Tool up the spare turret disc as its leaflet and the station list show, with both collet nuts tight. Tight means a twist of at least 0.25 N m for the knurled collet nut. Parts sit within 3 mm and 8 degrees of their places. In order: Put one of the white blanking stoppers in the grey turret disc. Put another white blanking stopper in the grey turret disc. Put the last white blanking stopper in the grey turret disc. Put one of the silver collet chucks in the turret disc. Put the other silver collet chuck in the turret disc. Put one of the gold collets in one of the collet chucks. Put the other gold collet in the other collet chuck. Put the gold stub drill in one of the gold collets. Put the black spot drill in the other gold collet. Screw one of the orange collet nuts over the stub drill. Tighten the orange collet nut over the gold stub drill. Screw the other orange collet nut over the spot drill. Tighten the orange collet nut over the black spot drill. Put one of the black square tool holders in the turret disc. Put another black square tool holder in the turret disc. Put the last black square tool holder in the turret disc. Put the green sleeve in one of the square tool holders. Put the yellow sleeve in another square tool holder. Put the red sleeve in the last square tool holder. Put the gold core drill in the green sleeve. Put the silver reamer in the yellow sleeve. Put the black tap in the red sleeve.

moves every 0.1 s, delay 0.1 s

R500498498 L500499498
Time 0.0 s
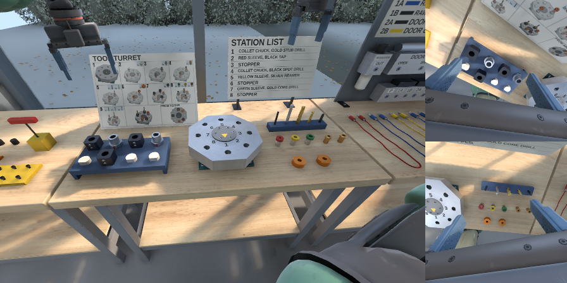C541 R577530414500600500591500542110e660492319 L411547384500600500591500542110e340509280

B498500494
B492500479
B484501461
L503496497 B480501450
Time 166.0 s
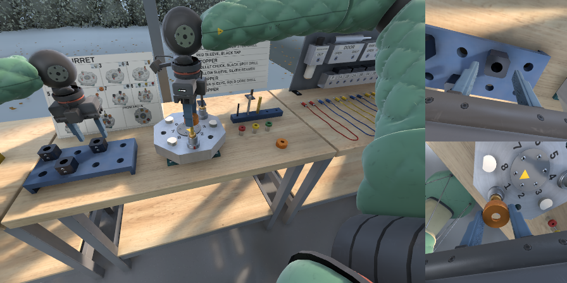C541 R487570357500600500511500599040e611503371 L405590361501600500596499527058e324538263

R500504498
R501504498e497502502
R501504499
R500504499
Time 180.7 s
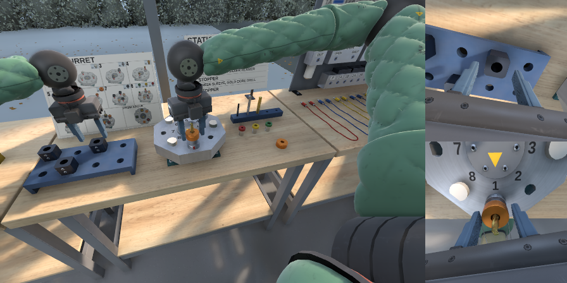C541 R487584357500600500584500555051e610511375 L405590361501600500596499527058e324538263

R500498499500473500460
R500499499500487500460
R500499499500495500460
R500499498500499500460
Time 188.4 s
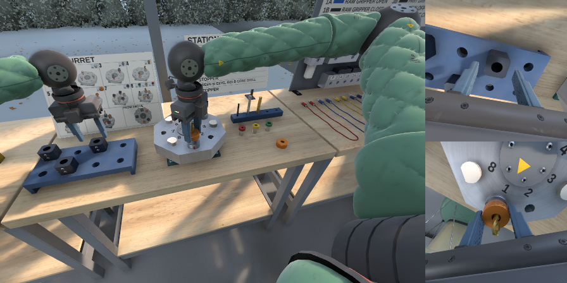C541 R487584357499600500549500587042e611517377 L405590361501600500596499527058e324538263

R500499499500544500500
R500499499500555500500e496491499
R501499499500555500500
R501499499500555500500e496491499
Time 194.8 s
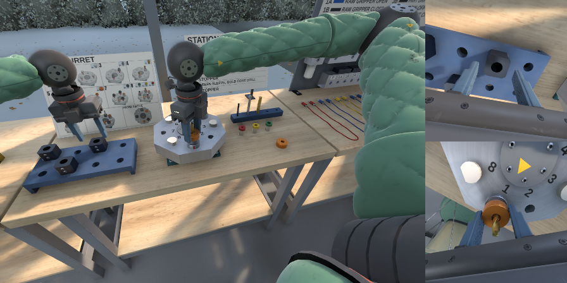C541 R487584357500600500548500588042e610517377 L405589361501600500596499527058e324538263

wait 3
R501497499
hold
hold
R500497499500523500500e496494500
R500497499500546500500
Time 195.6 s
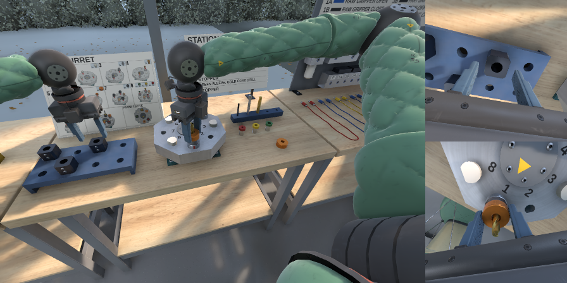C541 R487584357499600500550500587042e611517377 L405589361501600500596499527058e324538263

R500497499500558500500e496490499
R501497500500558500500
R501497500500559500500e496490498
R501497500500559500500
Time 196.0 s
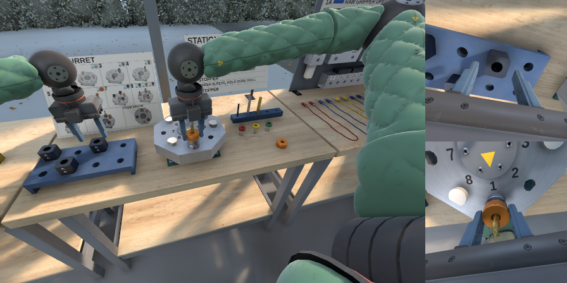C541 R487585357499600500597501525042e611513376 L405590361501600500596499527058e324538263

R501497500500558500500e496489498
R501497500499559500500
R501497500500558500500e495489498
R501497500500559499500
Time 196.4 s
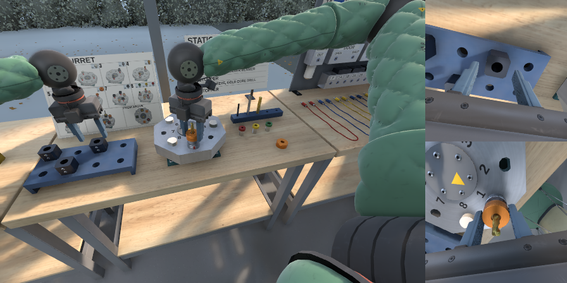C541 R487585357499600500584501445042e610509374 L405590361501600500596499527058e324538263

R502497500500558499500e495487497
R502497499500558500500
R502497499500559500500e495487496
R502497499500557500500
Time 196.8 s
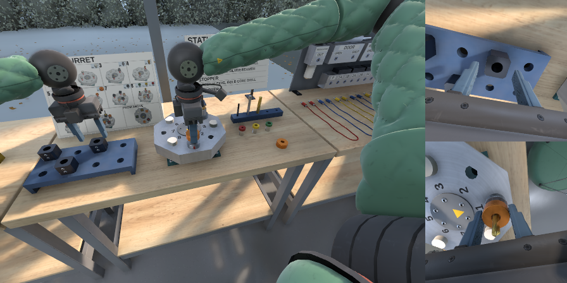C541 R487584357499600500516500401042e610503373 L405590361501600500596499527058e325538263

R502497499500558499500e494486497
R502497499499559499500e493485497
R502497499499559500500
R502497498500556500500e493487496
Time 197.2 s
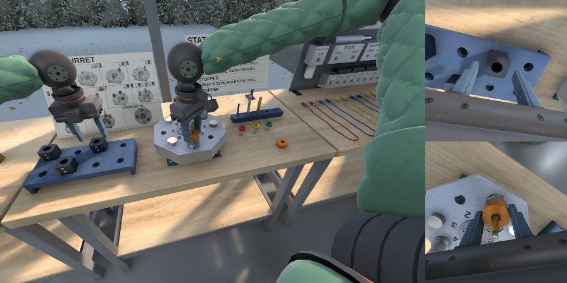C541 R487585357499600500439500421042e608497370 L405590361501600500596499527058e325538263

R502497498500545500500
R501497498500531499500
R501497498499524499500e494494500
R501497498499523500500
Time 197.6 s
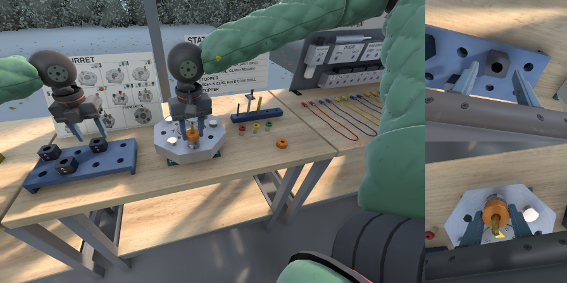C541 R487585357500600500405500468042e607493368 L405590360501600500596499527058e324538263

R501497498500523500500
R501497498500523500500
R501497498500523500500e494493499
R501497498500522500500
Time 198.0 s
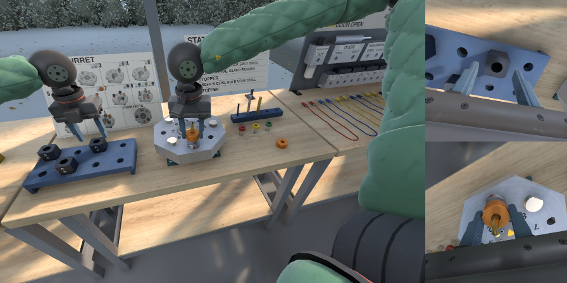C541 R487585357499600500400499500042e607490367 L405590360501600500596499527058e324538263

R501497498500517500500
R501497499500512500500
R501497500500509500500
R501498500500508500500
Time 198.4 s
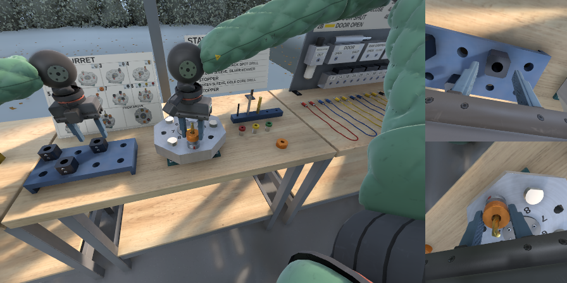C541 R487585357500600500402500521042e606487366 L405590361501600500596499527058e324538263

R501498499500508500500
R501498499500509500500
R501498499500514500500e495496500
R501498499500519500500e497504503
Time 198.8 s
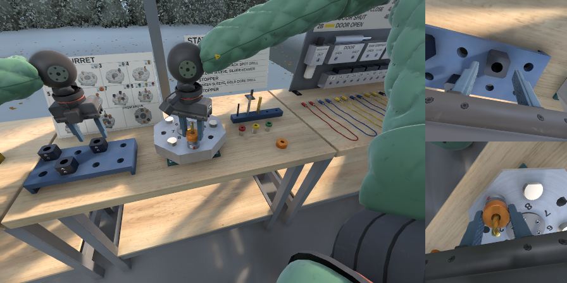C541 R487584357500600500406500534040e606487366 L405590361501600500596499527058e324538263

R501498499500522500500e500512507
R501499499500499500500e496502503
hold
hold
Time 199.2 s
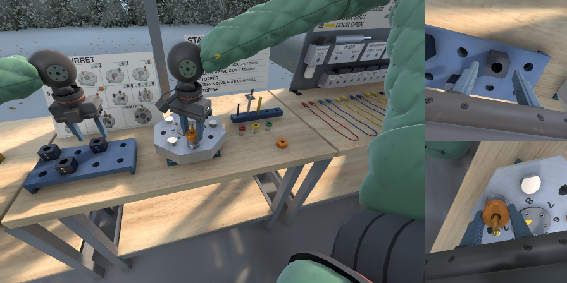C541 R487584357500600500410499543041e606487366 L405590361501600500596499527058e324538263

hold
hold
R501498499500500500510
hold
R500497499
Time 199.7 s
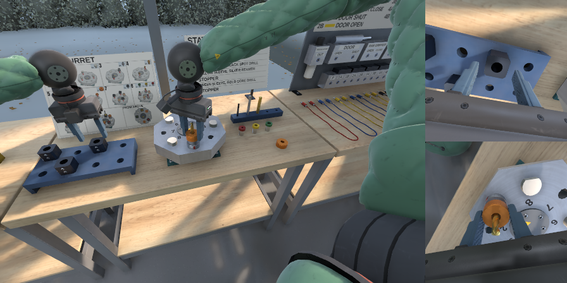C541 R487584357499600500410499543042e605486365 L405590361501600500596499527058e324538263

R500495499
R500488499
R501479499500499499507
R506465501500494500500
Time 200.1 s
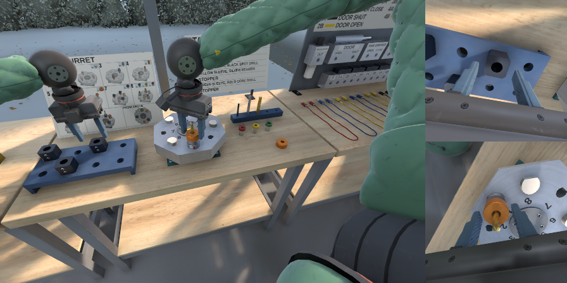C541 R487581357500600500410500543057e606485365 L405590361501600500596499527058e324538263

R514456502500487500500
R527462505500477500500e534510488
R537474508500468500500e540520489
R543488510500462500500e544532491
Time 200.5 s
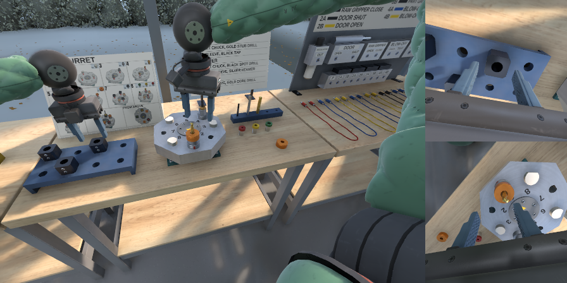C541 R494567359500600500402500520058e616485360 L405590361501600500596499527058e324538264

R544497511500460500500e543536491
R543504511500461499500e539537491
R543507510500461499500e538538489
R543511509500461499500e538539487
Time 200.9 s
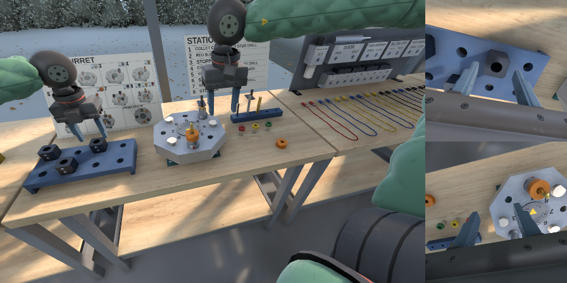C541 R512566364500600500406500465058e635499355 L405590361501600500596499527058e324538263

R542513509500461500500e534541486
R542515510500461500500e535541483
R541517510501461500500e530540482
R542519509501461499500e530538479
